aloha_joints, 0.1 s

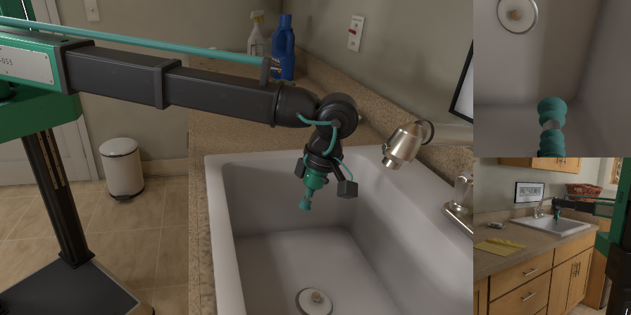R joints -20 85 183 183 -3 -95 44, 817 265 943, -14 -11 -98, -40 -90 16, 40. Torso joints 706. Camera 1014 -212 1328, -53 70 -48, 79 61 0
[-0.346, 1.484, 0.183, 0.183, -0.057, -1.650, 0.771, 1.00, 0.706]

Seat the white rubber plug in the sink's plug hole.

[-0.347, 1.490, 0.182, 0.182, -0.057, -1.659, 0.771, 1.00, 0.706]
